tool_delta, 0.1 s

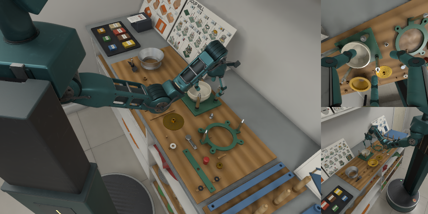R 221 703 723, 0 100 1, -40 1 -92, 90, tips 0 -58 153, 44 25 153, -44 26 153. Base. Camera 864, 0 76 65, 100 0 0

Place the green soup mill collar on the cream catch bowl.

R524523515500500492481t500509500i490494500m510494500 B500500500
